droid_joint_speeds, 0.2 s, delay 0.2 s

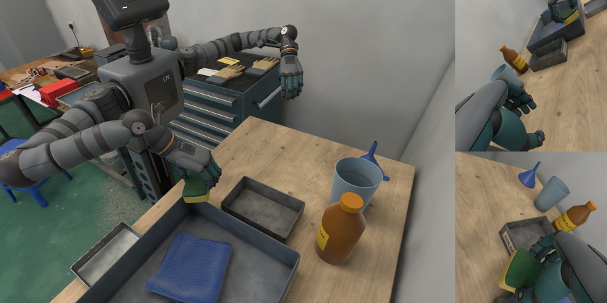R joints 96 73 -81 128 -94 65 -157, 395 -166 141, 0 0 -100, 82 57 0, 49, tips 16 13 125, 21 77 126, 4 77 125, -13 73 122, -28 73 109. L joints 77 83 -61 93 126 -73 -50, 419 300 172, 10 -18 -98, -50 84 -21, 36, tips 15 -21 124, 21 -73 126, 4 -72 126, -13 -73 121, -28 -75 109. Torso joints 737. Camera 741 -482 628, -46 60 -65, 82 57 -6

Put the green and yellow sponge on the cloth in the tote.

[-0.08, 0.10, 0.03, -0.60, 0.00, 0.00, -0.24, 0.65, 0.000, 0.000, 0.000, 0.000, 0.000, 0.000, 0.000, 0.000, 0.000, 0.000, 0.000, 0.000, 0.000, 0.000, 0.000, 0.00, 0.00, 0.00, 0.00, 0.00, 0.00, 0.00, 0.62, 0.000, 0.000, 0.000, 0.000, 0.000, 0.000, 0.000, 0.000, 0.000, 0.000, 0.000, 0.000, 0.000, 0.000, 0.000, 0.000]
